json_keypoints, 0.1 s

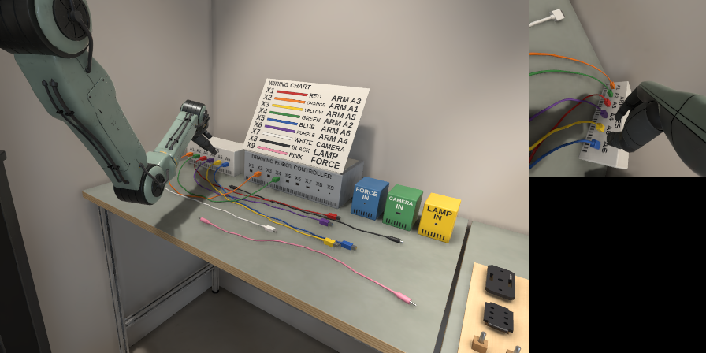R 387 651 120, 57 33 -75, -44 89 6, 16, tips 19 32 149, 21 81 150, 8 53 89, -13 49 79. Base. Camera 278 -614 493, 24 90 -36, 97 -24 4
{"arm": {"points": [317.9, 611.0, 210.0, 394.7, 634.8, 119.0, 378.6, 667.2, 121.1], "thumb": [19.2, 31.5, 149.1], "index": [20.5, 81.0, 150.3], "middle": [8.3, 52.6, 88.9], "ring": [-13.4, 48.7, 79.2]}, "base": [0.0, 0.0, 0.000]}

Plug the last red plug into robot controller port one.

{"arm": {"points": [353.3, 575.3, 208.5, 430.1, 588.3, 115.4, 418.4, 622.8, 117.7], "thumb": [19.0, 31.6, 149.1], "index": [20.5, 80.7, 150.3], "middle": [8.3, 52.6, 89.1], "ring": [-13.4, 48.8, 78.7]}}
